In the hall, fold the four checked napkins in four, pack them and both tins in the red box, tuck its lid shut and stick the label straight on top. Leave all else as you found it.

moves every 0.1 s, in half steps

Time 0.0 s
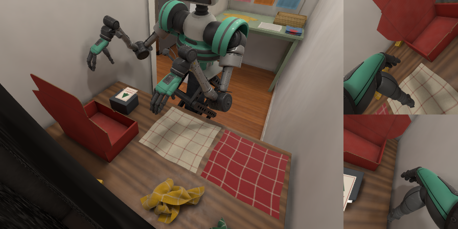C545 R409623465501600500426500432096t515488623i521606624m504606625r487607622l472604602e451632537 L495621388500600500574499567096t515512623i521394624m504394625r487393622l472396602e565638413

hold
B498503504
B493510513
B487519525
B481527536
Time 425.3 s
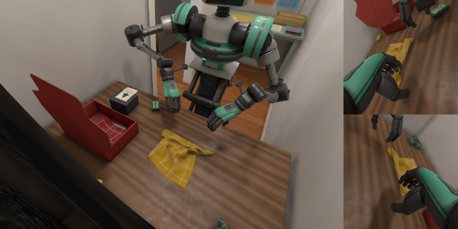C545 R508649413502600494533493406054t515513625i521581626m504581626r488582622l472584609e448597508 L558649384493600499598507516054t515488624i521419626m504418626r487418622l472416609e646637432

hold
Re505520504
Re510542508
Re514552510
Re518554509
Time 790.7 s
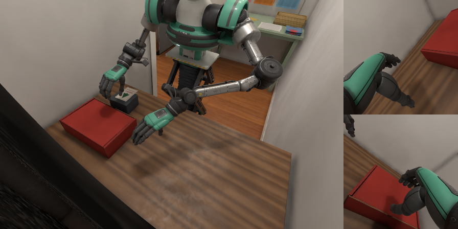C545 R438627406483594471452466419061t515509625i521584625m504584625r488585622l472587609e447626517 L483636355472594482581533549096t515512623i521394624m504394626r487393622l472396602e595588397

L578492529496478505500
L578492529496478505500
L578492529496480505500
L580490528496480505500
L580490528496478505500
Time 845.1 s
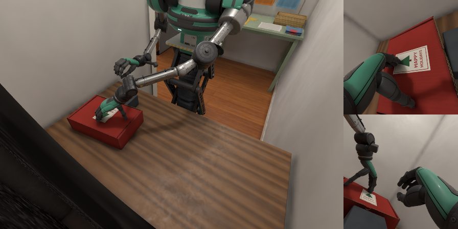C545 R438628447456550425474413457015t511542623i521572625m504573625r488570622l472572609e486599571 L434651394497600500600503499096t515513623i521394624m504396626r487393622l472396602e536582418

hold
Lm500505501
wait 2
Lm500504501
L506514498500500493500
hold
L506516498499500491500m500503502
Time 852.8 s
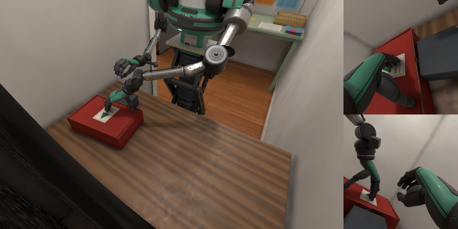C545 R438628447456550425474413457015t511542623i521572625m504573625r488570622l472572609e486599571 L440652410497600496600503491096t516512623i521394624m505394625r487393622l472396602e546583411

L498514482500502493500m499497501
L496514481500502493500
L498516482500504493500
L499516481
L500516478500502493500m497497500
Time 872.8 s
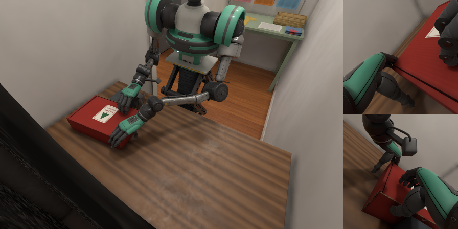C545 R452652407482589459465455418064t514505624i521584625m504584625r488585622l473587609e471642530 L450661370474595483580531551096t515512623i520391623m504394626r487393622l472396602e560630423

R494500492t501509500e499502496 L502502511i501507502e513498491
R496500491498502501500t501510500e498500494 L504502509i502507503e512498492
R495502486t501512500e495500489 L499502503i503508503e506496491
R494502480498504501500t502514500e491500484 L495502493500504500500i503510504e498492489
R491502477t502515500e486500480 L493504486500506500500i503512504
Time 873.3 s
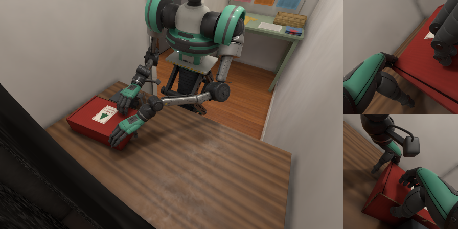C545 R452652405482590460463456418066t514503624i521584625m504584625r488585622l473587609e470642527 L450660369474595484580531551096t515512623i520390622m504394626r487393622l472396602e561629420

R493500476497504499500t502516500e486500480 L491506484500506500500i503513504
R493500476t502517500e486500480 L491508487499506498500i503513504
R491500477497504502500t503518500e489498481 L492506488499506498500i503512504
R491500477497504502500t503519500e495500479 L492506488502506499500i503513504
R493500476497504502500t503520500e500500478 L492508488502506499500i504515504
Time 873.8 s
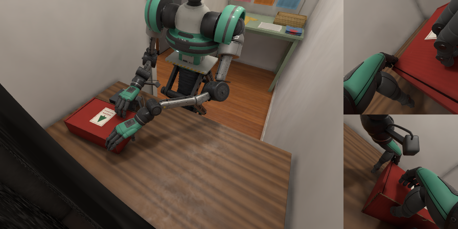C545 R451653400481590460461456419065t514504624i521584625m504584625r488585622l473587609e467641522 L448660364473595485582531548096t515512623i520394624m504394626r487393622l472396602e559626417

R493500476497504499500t503521500e497500478 L492508488499508498500i504515504
R492500474497504499500t504522500e493498478 L492508488499508498500i504515504
R492500474497504502500t504523499e488498479 L490510490
R492500474497504502500t504523499e487496477 L492510491501506497500
R492500474497504502500t504524499e487496477 L492510491501508497500
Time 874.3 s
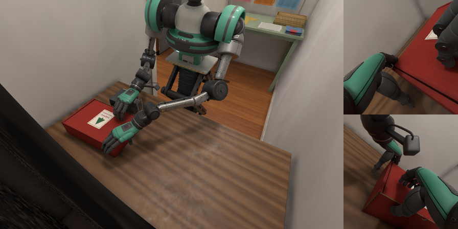C545 R450653396479590461458456421064t514505624i521584625m504584625r488585622l473587609e465641517 L446660359472595485583531546096t515512623i520394624m504394626r487393622l472396602e555622414

R492500474496504501500t504525499e487496477 L492510491
R492500474496504501500t504525498e487496477 L493510490499508498500
R489498474497504502500t505525498e489496476 L493510490499508498500i504515504
R489498474497506502500t505525498e496496476 L493510490502508499500
R492498474t505526498 L493510493502508499500
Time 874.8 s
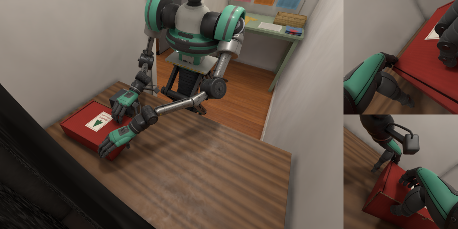C545 R449653391478590462455456422062t515507624i521584625m504584625r488585622l473587609e462640512 L443660354471595487585531543096t515512623i520394624m504394626r487393622l472396602e552618411

L494510499i505515504
R494498487t504527497
hold
hold
R495498496t505527497 L499510506
R498498501 L497510502
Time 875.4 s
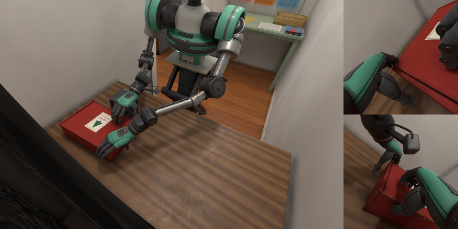C545 R449653391478590462455456422060t515509625i521584625m504584625r488585622l473587609e462640511 L443660353471595487585532542096t515512623i521394624m504394626r487393622l472396602e550617411

R499496503 L496510501
R502496503 L496510501
R503496505t503519497 L494510499
R505496507t502515497 L496512498
R505496507t502510498 L496512498
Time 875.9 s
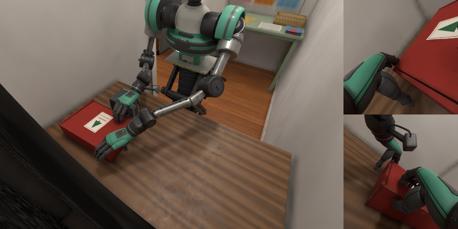C545 R450653393477589461455455423046t517523624i521584625m504584625r488585622l473587609e463640513 L441659351471595487585532542096t515512623i523400626m504394626r487393622l472396602e548615410

R505496507t501505499 L498510497i501509502
R503486505502502499500t500501499 L507498493
R501474502505502497500t500498500 L516484489
R500466500507500495500t499495501 L524472486i500504501
R500466500507500495500t499493501 L524466486i499500500
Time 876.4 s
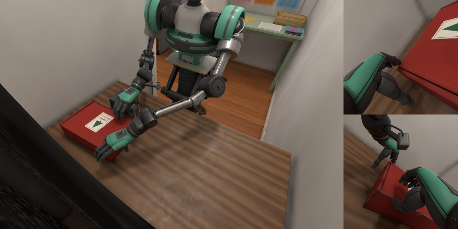C545 R451648394479591464453458422047t517523623i521584625m504584625r488585622l473587609e463640512 L444657349472595487586531541096t515512623i524408628m504394626r487393622l472396602e550614409

R500466500507500495500t498489501 L524466486i497490498
R497468499508500497500t498490500e477490477 L528468488i497487497
R482480495511500495500t499493500e467486474 L543468499498496501500i498490497
R466492489512500492500t499496500 L562466509498490501500
R458496488513500491500 L572466516498488501500
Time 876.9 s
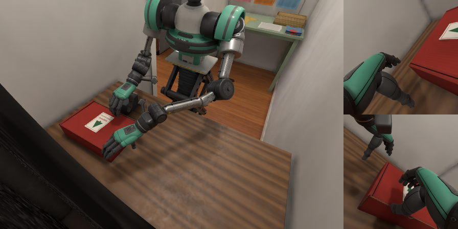C545 R447643393483594471452467419059t515510624i521584625m504584625r488585622l473587609e458638506 L454648348472595485584532543096t515512623i521395624m504394626r487393622l472396602e561617407

R457496486513500491500 L573466518499488503500
R457496486513500494500 L573468518501488502500
R457498486513500494500e465476471 L570468517500488500500
R455498487513500491500e464474472 L570468517500490500500
R455498487513500491500 L570468517498490501500
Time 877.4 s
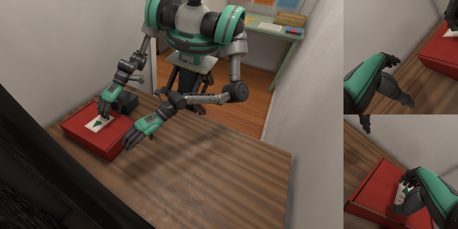C545 R436642390490598483450481416060t515509624i521584625m504584625r488585622l473587609e450632498 L473639352472594481579534552096t515512623i521395624m504394626r487393622l472396602e580621410

R466502489510500493500 L570474517499488503500
R476506490508500494500 L567482517499486503500
R480510492508502497500 L566486518498486504500
R482510491508502497500 L564488519497488502500
R483510492507500495500 L563488517497488502500
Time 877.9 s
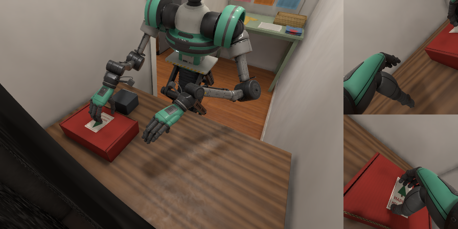C545 R429644387495600492449491415060t515509624i521584625m504584625r488585622l473587609e448629492 L491634357471593476571538560096t515512623i521395624m504394626r487393622l472396602e597623416

R480510492507500495500 L565486516497486502500
R480510492507500495500 L565486516498486504500
R480510492507502495500 L566488518498488504500
R482510491507502495500 L566488518498488501500e561482529
R483510492507500495500 L560488517498488501500e554480529
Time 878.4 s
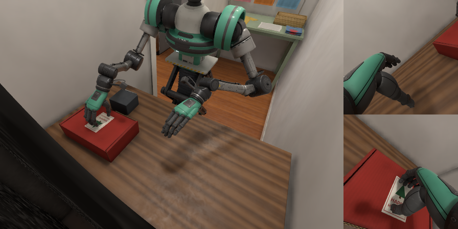C545 R424647385500600498448499415060t515509624i521584625m504584625r488585622l473587609e447626487 L508631361472591470562542566096t515512623i521395624m504394626r487393622l472396602e612620424

L537492508498492501500e532488519
R494500499 L514496503
hold
hold
R500502500t500498500i500502500m500503500r500502500l500502500
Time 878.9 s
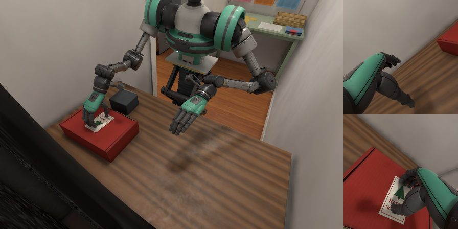C545 R423648385501600500448501415060t515509624i521584625m504584625r488585622l473587609e446624486 L513629362472591468560542568096t515512623i521395624m504394626r487393622l472396602e617619426

R501504502499500503500t500492500i500508500m500508500r500508500l500504499
Rt500490500i500510500m500510500r500510500l500506498
R500502500l500505498 L500500500
Rl500503499
R500502500
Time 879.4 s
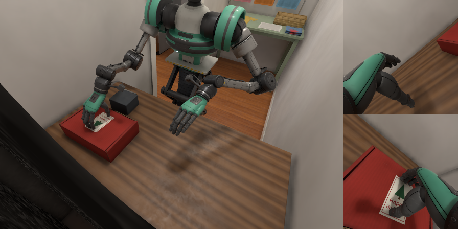C545 R423649385500600500448500415080t515499624i521594625m504594625r488595622l473594607e446625487 L513629362472591468560542568096t515512623i521395624m504394626r487393622l472396602e616619426

R500504500
R500508500l500501500
R500510500
R501510502l500501500
R501510502
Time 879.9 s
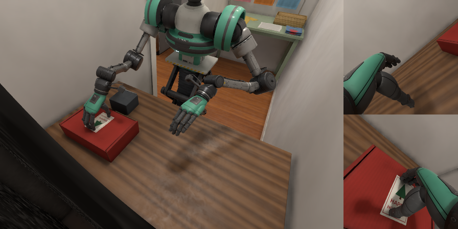C545 R423650385500600499448499415081t515499624i521594625m504594625r488595622l472595607e446625487 L513629362472591468560542568096t515512623i521395624m504394626r487393622l472396602e616619426

R501514502
R501518502
R501520502
R501524502
R501526502m500500501
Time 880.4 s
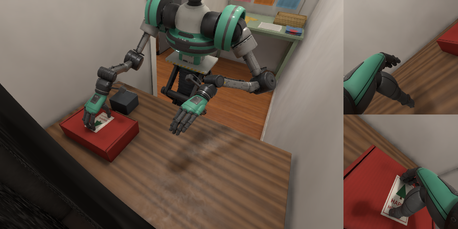C545 R423651385498600498448497415081t515499624i521594625m504594625r488595622l473594607e447626488 L513629362472591468559542568096t515512623i521395624m504394626r487393622l472396602e616619426

Rt500501500
R499528503
hold
hold
Rt501502501m500500502
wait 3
R501520502
R499514503t501503500
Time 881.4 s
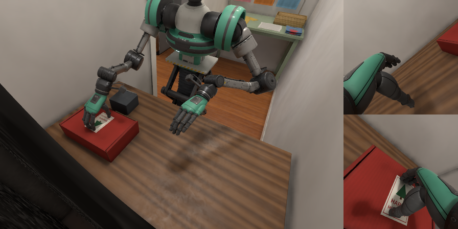C545 R423650385498600498448497415080t515499625i521594625m504594625r488595622l473594607e447626487 L513629362472591468559542568096t515512623i521395624m504394626r487393622l472396602e616619426

R499506503
R498500501m501501502
R500494500t500499500
R498490501t500498500
R490490507m500500499
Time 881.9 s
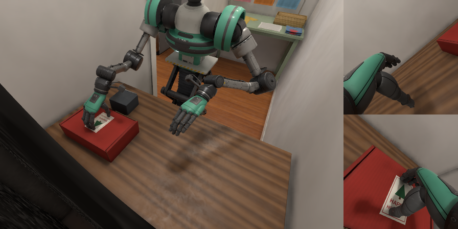C545 R423649385500600500448499415080t515500625i521594625m505595627r488595622l473594607e446625487 L513629362472591468560542568096t515512623i521395624m504394626r487393622l472396602e616619426

R481494511
R476500514
R477502516
R475500517
R476500514
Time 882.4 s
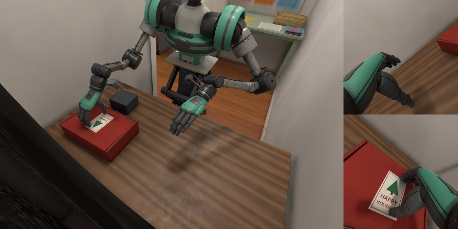C545 R416649389500600500448500415080t515499625i521594625m504594626r488595622l473594607e444625489 L513629362472591468560542568096t515512623i521395624m504394626r487393622l472396602e616619426

R487504509
R495508503
R500510500
R500510500
R501510502m500500499
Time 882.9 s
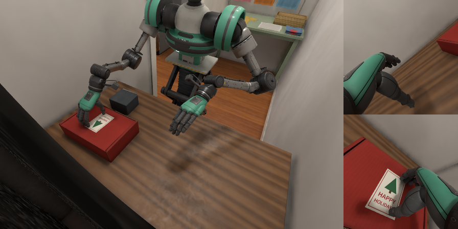C545 R415650389499600499448499415080t515499625i521594625m504594625r488595622l473594607e444625491 L513629362472591468560542568096t515512623i521395624m504394626r487393622l472396602e616619426

R501514502
R501518502
R501520502
R501522502m500500501
R501526502
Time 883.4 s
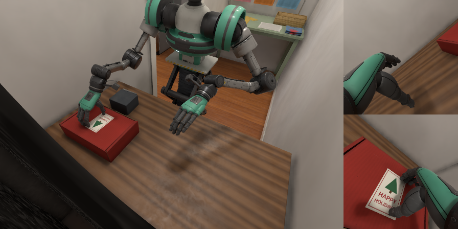C545 R415651389499600498448498415080t515499624i521594625m504594624r488595622l473594607e444626491 L513629362472591468559542568096t515512623i521395624m504394626r487393622l472396602e616619426

Rm500500502
R501528502503500498500
hold
Rt500501500
Rm500501502
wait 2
R501520504
R501512504
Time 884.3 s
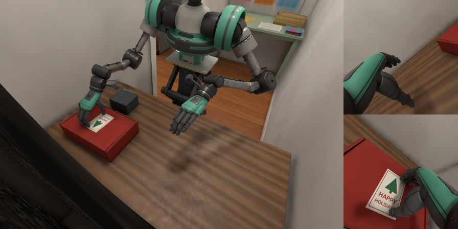C545 R415651389498600498448497415080t515499624i521594625m504595625r488595622l473594607e444626491 L513629362472591468559542568096t515512623i521395624m504394626r487393622l472396602e616619426

R499504503t500501500m500501502
R501498502
R500490500t501500500
R500486500t500499500
R500488500m500499499
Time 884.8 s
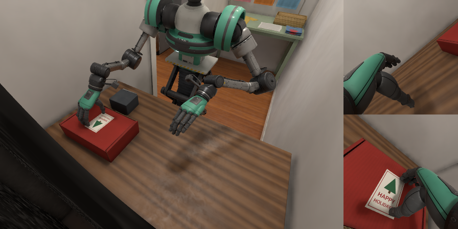C545 R415648390500600499448499415081t515499624i521594625m504595627r488595622l473594607e443625491 L513629362472591468560542568096t515512623i521395624m504394626r487393622l472396602e616619426

hold
hold
Rm500500499
Rt500503500i500496500m500498499r500498500l500497501
R507498495t500509500i500491500m500493499r500492500l500492502
R515498490t500512500i500487500m500488500r500488500l500488501
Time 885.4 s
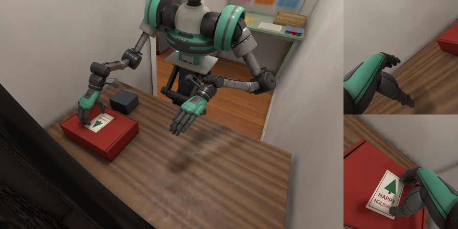C545 R416648389500600499448499415069t515505624i521587625m504589625r488590622l473586610e443625490 L513629362472591468560542568096t515512623i521395624m504394626r487393622l472396602e616619426

R517498486t500512500i500487500m500488500r500488500l499491500
R517500486t500510500i500495500m500490500r500490500
R517500486t500503500i500496500m500495500r500495500
R516500489t500503500m500497500r500497500
R516498489t500502500i500497500m500499500
